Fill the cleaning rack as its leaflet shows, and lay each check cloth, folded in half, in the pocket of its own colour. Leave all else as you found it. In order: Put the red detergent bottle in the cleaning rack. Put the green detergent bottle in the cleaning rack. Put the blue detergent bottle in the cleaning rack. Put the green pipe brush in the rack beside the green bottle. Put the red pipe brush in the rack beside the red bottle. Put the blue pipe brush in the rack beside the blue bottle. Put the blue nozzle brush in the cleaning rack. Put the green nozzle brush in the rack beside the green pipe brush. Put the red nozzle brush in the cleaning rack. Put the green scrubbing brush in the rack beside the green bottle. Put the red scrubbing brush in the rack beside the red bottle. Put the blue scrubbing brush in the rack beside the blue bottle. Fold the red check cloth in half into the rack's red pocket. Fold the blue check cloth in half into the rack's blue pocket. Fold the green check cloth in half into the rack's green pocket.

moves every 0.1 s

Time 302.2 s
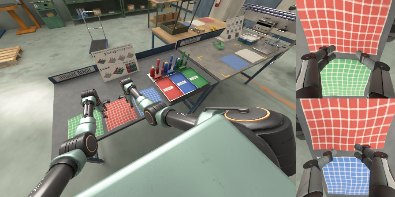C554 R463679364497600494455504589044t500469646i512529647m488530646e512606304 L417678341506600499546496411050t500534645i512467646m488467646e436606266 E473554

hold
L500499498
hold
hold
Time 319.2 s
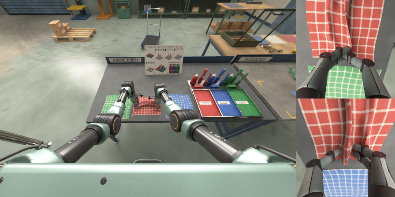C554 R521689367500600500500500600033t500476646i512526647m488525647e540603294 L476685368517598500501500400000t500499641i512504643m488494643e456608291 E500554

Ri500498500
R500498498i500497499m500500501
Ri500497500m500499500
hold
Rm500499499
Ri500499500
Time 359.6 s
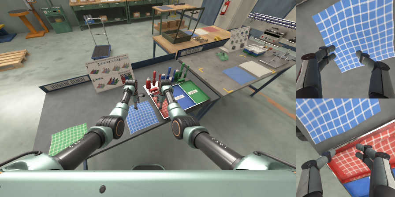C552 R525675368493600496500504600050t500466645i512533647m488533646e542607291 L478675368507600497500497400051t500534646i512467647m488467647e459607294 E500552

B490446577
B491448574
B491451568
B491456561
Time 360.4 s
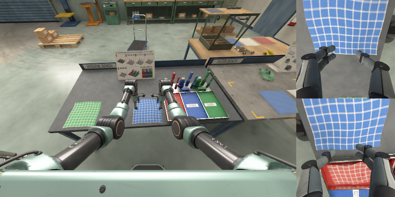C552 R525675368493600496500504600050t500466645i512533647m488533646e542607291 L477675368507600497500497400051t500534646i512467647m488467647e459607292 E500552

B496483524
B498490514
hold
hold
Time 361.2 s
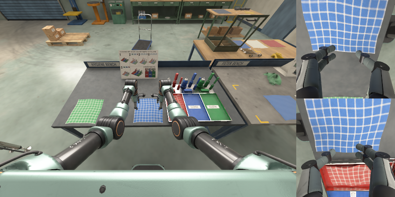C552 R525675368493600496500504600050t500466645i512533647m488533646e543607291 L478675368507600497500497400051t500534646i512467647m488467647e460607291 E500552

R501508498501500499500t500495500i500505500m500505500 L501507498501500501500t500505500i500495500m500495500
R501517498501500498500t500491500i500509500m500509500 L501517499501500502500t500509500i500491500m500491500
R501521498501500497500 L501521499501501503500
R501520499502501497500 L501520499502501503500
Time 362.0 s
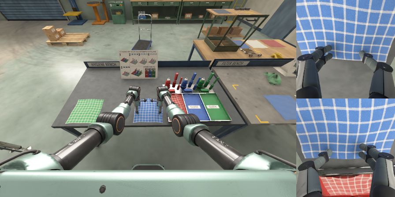C552 R526689368498600499500501600067t500457645i512542647m488541646e543604293 L478689368501600500500500400068t500543646i512458647m488458647e461603295 E500552

R500499498501500500500
L500498497
hold
hold
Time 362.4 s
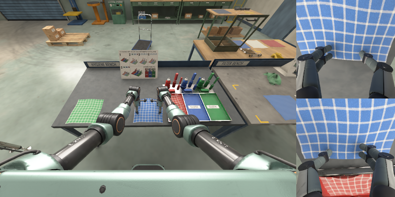C552 R526689368498600500500500600067t500457645i512542647m488541646e543605293 L478689368502600500500500400068t500543646i512458647m488458647e461603294 E500552

hold
R500500499 L500499499
R500501499 L500500499
R501501498 L499501498
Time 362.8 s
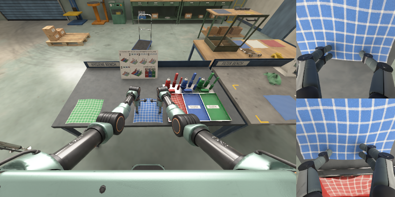C552 R526690368498600500500500600068t500457645i512542647m488541646e543605293 L478689368502600500500500400068t500543646i512458647m488458647e461603295 E500552

R501501498 L499502497
R500501498 L500501498
R500502498 L500501498
hold
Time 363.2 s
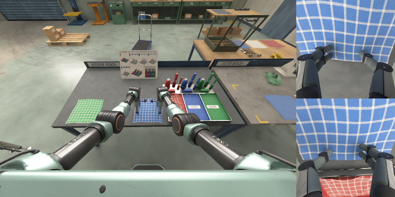C552 R526690368499600501500499600067t500457645i512542646m488541646e543604295 L478690369501600500500500400068t500543646i512458647m488459646e461601296 E500552

hold
Rm500501501
Rm500502501
Lm500499501
Lm500498501
R500501497t500505500i500496500m500496500 L500501497t500496500i500504500m500504501
Rt500512500i500488500m500488500 Lt500488500i500512500m500512500
Rt500512500i500488500 Lt500488500i500512500m500512500
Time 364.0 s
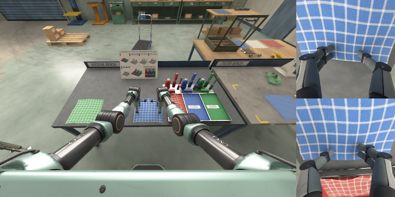C552 R526690368499600501500499600057t500463646i512535647m488538647e543604294 L478690369501600501500501400057t500537646i512465647m488461647e461601296 E500552

Rt500512500i500488500m500488500 Lt500488500i500512500m500512500
Rt500512500i500488500m500502500 Lt500488500i500512500m500499500
Rt500509500i500493500m500499500 Lt500496499i500503499m500504499
Rt500508498i500495499m500490499 Lt500488496i500508498m500513498
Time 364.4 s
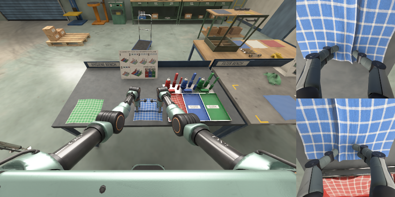C552 R526690368499600501500499600041t500473646i512524647m488538647e543604295 L478690369501600501500501400041t500526645i512475646m488462647e461602296 E500552

Rt500516495i500490497m500481497 Lt500481493i500513496m500522496
Rt500521492i500485495m500476495 Lt500481493i500515496m500523496
Rt500517494i500486496m500479496 Lt500486495i500513496m500518496
Rt500512496i500489497m500484497 Lt500491498i500510498m500513498
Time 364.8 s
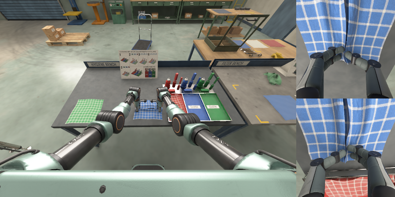C552 R526691368499600500500500600002t500494639i512510642m488516643e543604294 L478691368501600500500500400002t500506638i512491642m488484643e461601295 E500552

Ri500492499 L499498496
Rt500501502i500497501m500496501 Lt500500502i500502501m500502501
Rt500498503i500498501m500501502 Lt500503504i500500502m500499502
Rt500497503i500499501m500502502 Lt500504504m500497502
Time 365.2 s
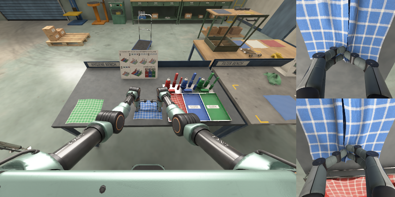C552 R526691368498600500500500600000t500494641i512508644m488511643e543604294 L478691368502600500500500400000t500505640i512492643m488488643e461601296 E500552

Rt500497503i500500501 Lt500504504i500499502
Rt500496502i500501501m500503502 Lt500503502m500497502
Rt500497502i500501501
Ri500501501 Lt500502501
Rt500497501i500502501m500503501 Li500499501
Rt500497501 Lt500502501i500498501m500497502
Ri500502501
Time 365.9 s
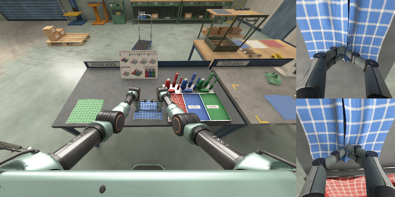C552 R526690368498600500500500600003t500490644i512509645m488512645e543604294 L478690368502600500500500400004t500510644i512491645m488488645e460601296 E500552

Rt500498502m500504502
hold
Rt500497501
Rt500498501i500501501
Rm500502501 Lt500501501
hold
Rt500498501
Rt500496501i500503501m500504501 Lt500503501i500497501m500495502
Rt500486502i500514502m500513502 Lt500514502i500487502m500486502
Rt500472502i500528502m500525502 Lt500527502i500473502m500474502
Rt500468501i500529501m500529501 Lt500530501i500470501m500471501
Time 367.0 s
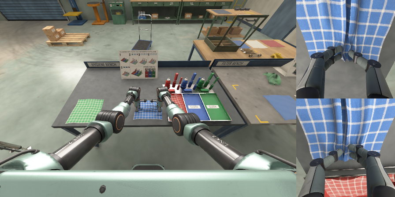C552 R526690368498600500500500600023t500480645i512518647m488521646e543604295 L478690369502600500500500400024t500521646i512481647m488479646e461601297 E500552

Rt500471499i500530499m500526500 Lt500528499i500471499m500474500
Rt500478498i500524498m500521499 Lt500521497i500476498m500478499
Rt500486498i500520498m500518499 Lt500515497i500481498m500481499
Rt500499500i500510499m500515499 Lt500502500i500487498m500484499
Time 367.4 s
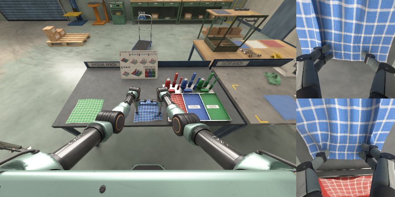C552 R526690368499600501500499600079t500449644i512549646m488543646e543604295 L478690369501600500500500400079t500551644i512452646m488458646e461601297 E500552

Rt500503501i500501500m500508500 Lt500495501i500501500m500486499
Rt500510501i500492501m500495501 Li500507501m500489500
Rt500515500i500485501m500487501 Lt500497501i500504502m500494501
Rt500523498i500481500m500481499 Lt500489500i500508501m500509501
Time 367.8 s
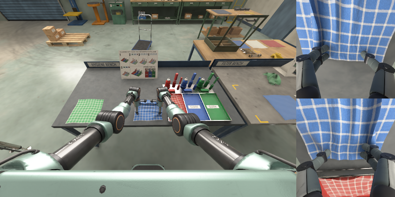C552 R526690368499600501500499600076t500453645i512547646m488545646e543604295 L478690368501600500500500400080t500547645i512452646m488450645e461601297 E500552

Rt500521497i500484499m500481498 Lt500481498i500514500m500518500
Rt500514498i500488499m500483498 L500501498t500477496i500517499m500522499
R500501497i500491499 Lt500482497i500515499m500520499
Rt500487503i500505501m500511502 Lt500491499i500511499m500516499
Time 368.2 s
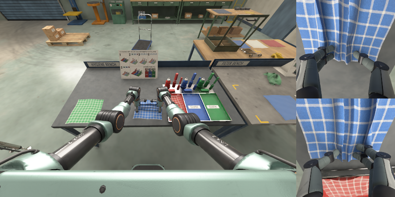C552 R526690368498600501500499600035t500476643i512532646m488524644e543604294 L478690369501600501500501400043t500525642i512467646m488465646e461601296 E500552

R500501495t500479502i500514501m500520502 Lt500498501
Rt500479502i500516501m500519502 Lt500501502i500503500m500509500
Rt500482501i500515501m500516501 Lt500509503i500498501m500499501
Rt500487500i500511500m500513500 Lt500517502i500488501m500488501
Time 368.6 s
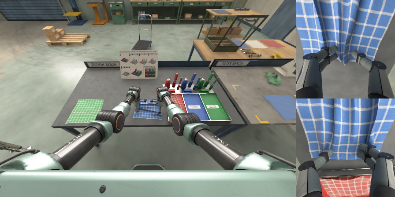C552 R526690368498600501500499600064t500458645i512542647m488537646e543604295 L478690369501600501500501400035t500524644i512472645m488472646e461601297 E500552

Ri500508500m500513500 Lt500520501i500484501m500480501
Rt500498500m500512500 Lt500520500m500478500
Rt500502500 Lt500516500i500491500m500480500
Rt500502500m500510500 Lt500504500i500493500m500482500
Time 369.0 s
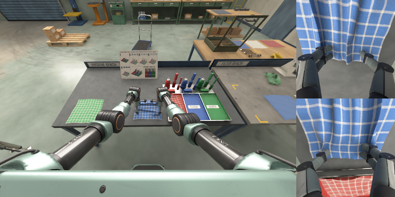C552 R526690368498600501500499600077t500451645i512546647m488543646e543604295 L478690369501600500500500400069t500545645i512459646m488460646e461601297 E500552

R501502500t500503500i500505500 Lt500498500i500494500m500486500
Rm500508501 Li500495500
Ri500504500 Li500496500
Rt500502501 Lm500493500
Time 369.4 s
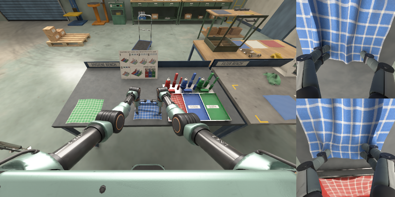C552 R526690368498600501500499600076t500453645i512548647m488545646e543604295 L478690369501600500500500400076t500546645i512454646m488451646e461601297 E500552

Ri500501500
Rt500503500i500498500 Li500499500m500495500
Ri500496500 Li500500501m500496501
R501499500t500503500i500495500 L499497499m500497501
R501493500m500507501 L499492499i500501500m500498501
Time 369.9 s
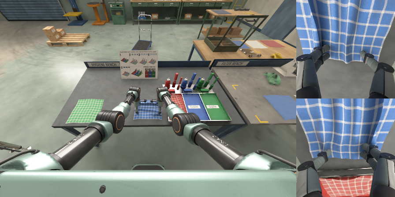C552 R526690368499600501500499600074t500455646i512546647m488546647e543604295 L478690369501600500500500400077t500546645i512454647m488450647e461602296 E500552

R500488499 L500487499i500502500m500501501
R499484498t500499500m500497500 L501484498m500505500
R500487496m500494499 L500486496m500506500
Rm500494499 Lm500505499
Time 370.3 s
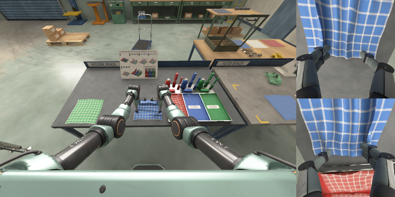C552 R526685368498600500500500600073t500456646i512544647m488548647e542607291 L478685368502600500500500400074t500545645i512455647m488453647e461606292 E500552

hold
Rm500498500 Li500501500
L500499500
hold
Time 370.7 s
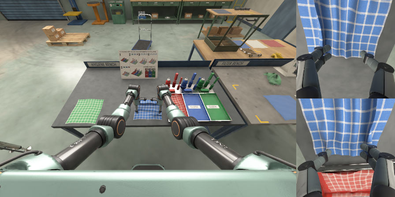C552 R526685367498600500500500600072t500455646i512544647m488545647e542607291 L478685368502600500500500400073t500546645i512456647m488456646e461605292 E500552

R500498498 B501500500
B506499500
B512499500
B512499500
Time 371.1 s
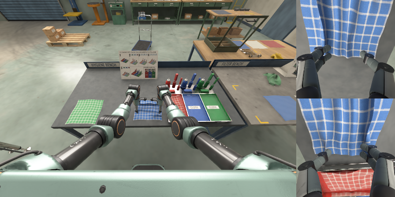C552 R526684368498600501500499600072t500455646i512544647m488544647e542607293 L478684369502600500500500400073t500546645i512456647m488456646e462605294 E500552

hold
hold
hold
hold
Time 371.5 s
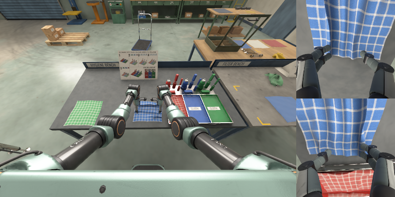C552 R526685367498600500500500600072t500455646i512544647m488544647e542607290 L478685367502600500500500400073t500546645i512456647m488456646e461606291 E500552

hold
hold
hold
hold
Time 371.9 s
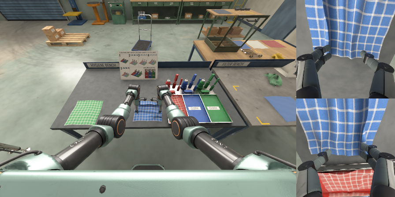C552 R526685368498600500500500600072t500455646i512544647m488544647e542607291 L478685368502600500500500400073t500546645i512456647m488456646e461605292 E500552

hold
hold
R499497497t500506500i500493500m500493500 L500497499t500493500i500506499m500507500
R499497498500501499500t500511500i500488500m500488500 L500498501501501501500t500488500i500512499m500512500
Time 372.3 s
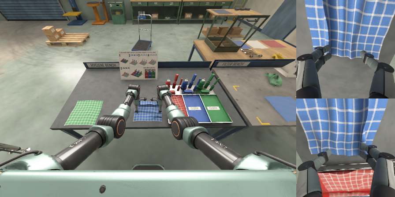C552 R526685368498600500500500600070t500456646i512543647m488543647e542607291 L478684368502600500500500400070t500544645i512457647m488457646e461605293 E500552

R499499499t500512500i500488500m500488500 L499499502t500488500i500512500m500512500
R498501499t500503500i500498500m500498500 L500501501t500499500i500501500m500501500
R499504498t500510498i500492499m500492499 L500504501t500494499i500505500m500505500
R500506498t500504499i500497499m500497499 L500507499t500497500i500503500m500503500
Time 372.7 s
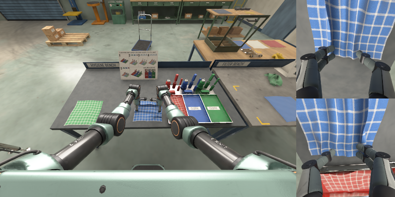C552 R525686367499600500501500600050t500467645i512533647m488533647e541606291 L478686369501600500499500400053t500535645i512466646m488466646e461603294 E500552

R500507498t500511498i500491499m500491499 L499507498t500495500i500505500m500505500
R500505499t500498501i500500501m500500501 L499505498i500502500
R501503498m500501501 L499502498t500489498i500509499m500509499
R501500498 Lt500496500i500503500m500503500
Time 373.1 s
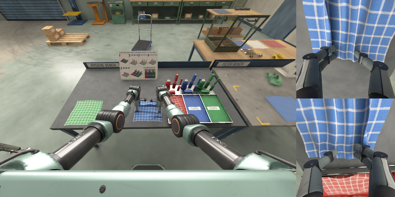C552 R525689367499600500501500600041t500470645i512529647m488529647e542605293 L478688369501600500499500400040t500528645i512471646m488472646e461601296 E500552

Lt500492499i500507499m500507499
R500498498 Lt500505501i500497500m500497500
hold
Li500496501m500496501
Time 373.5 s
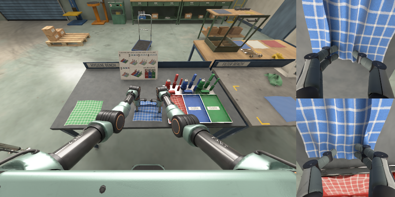C552 R525689367499600500501500600044t500469646i512530647m488530647e542605293 L478688369501600501499501400037t500527645i512473646m488473646e461601296 E500552

hold
R499499499
hold
R500498498 L499499497
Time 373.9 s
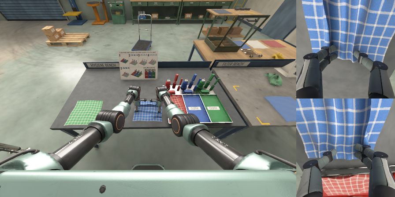C552 R525689368499600500501500600044t500469646i512530647m488530647e542604294 L478689369501600501499501400041t500530645i512471647m488471647e461601296 E500552

hold
hold
L500498498
hold
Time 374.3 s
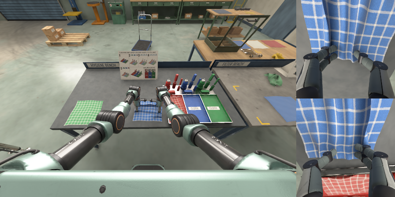C552 R525689368499600500501500600044t500469646i512530647m488530647e542604293 L478689369501600501499501400042t500530645i512471647m488471647e461601296 E500552

R500500498 L500500498
R500501498 L500501498
R501502499 L499501498
R501501499 L499500498
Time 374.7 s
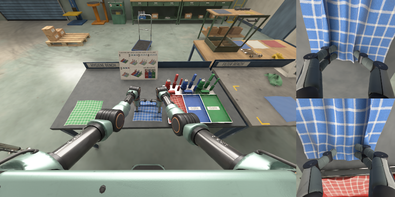C552 R525690368499600500501500600044t500469646i512530647m488530647e542604294 L478690369501600501499501400041t500530645i512471647m488472647e461600297 E500552

R501501498 L500501498
R500502498m500501500
R500502498 L499501497m500499500
Ri500501500m500502500
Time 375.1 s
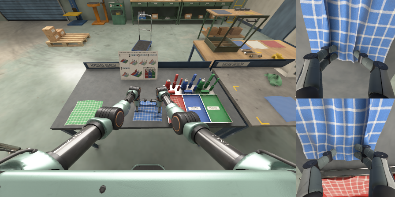C552 R525690369499600501501499600044t500468646i512529647m488529646e542602296 L478690370501600501499501400041t500530645i512471647m488472646e460598299 E500552

Ri500502500
hold
Ri500502500
Lt500500501
Rt500505500i500496500m500496500 Li500501500
Lm500498501
Rt500505500i500495500
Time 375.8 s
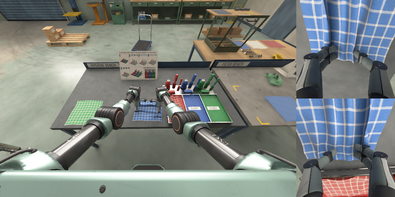C552 R525690368499600500501500600041t500469646i512528646m488528646e542602296 L478690370501600501499501400041t500529646i512472647m488472647e460598299 E500552

Rt500500499i500495500m500496500
Ri500495500m500496500
Ri500495500m500496500
R500501497i500495500m500496500
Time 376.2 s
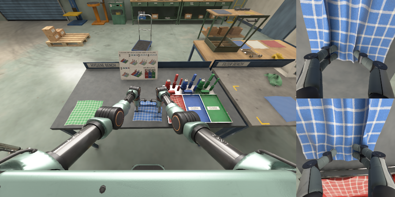C552 R525690369499600501501499600038t500469645i512524647m488524646e542602296 L478690370501600500499501400041t500530646i512472647m488472647e460598299 E500552

Rt500499500i500495500m500496500 Lm500498500
Ri500495500m500496500 Li500499500
R500502496i500494500m500496501
Ri500499500m500496501 Lt500500499
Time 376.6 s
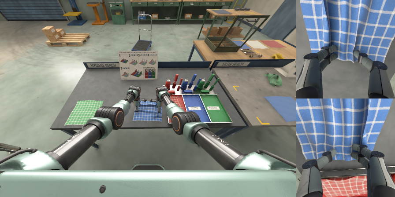C552 R525690369499600501501499600036t500468645i512523647m488520647e542602296 L478690370501600500499500400041t500530646i512472647m488472646e460598299 E500552

Rm500495500
Rm500494500
Ri500498499m500498499
Rt500503500i500496499m500496499 Lm500497501
Rt500507499i500493498m500493498
Rt500507499m500492498 Lt500499501
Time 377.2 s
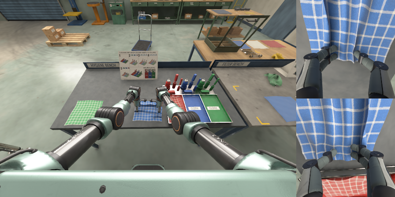C552 R525690369499600501501499600032t500471645i512519646m488520647e542602296 L478690370501600501499501400041t500530645i512472646m488472646e460598299 E500552

Rt500506499i500495499m500491498
Rt500504499i500496499m500492498
Rt500504500m500493499 Lm500497501
Rt500503500i500497500m500493499
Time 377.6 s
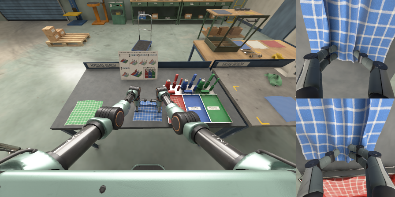C552 R525690369499600501501499600020t500477644i512514645m488514645e542602296 L478690370501600501499501400041t500529646i512472647m488472646e460598299 E500552

hold
Rt500503500i500497500m500494499
Ri500497500m500494499 Lm500497501
Rt500503499i500497500
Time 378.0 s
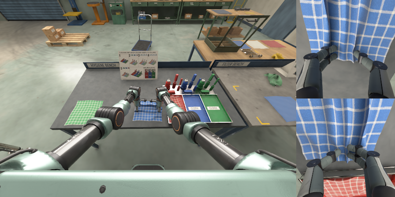C552 R525690369499600501501499600013t500480644i512511645m488510645e542602296 L478690370501600500499500400041t500529646i512472647m488472646e460598299 E500552

Rt500503499i500497500m500495499
Ri500497500
Rt500502500m500496500
R501501497t500502500i500497500
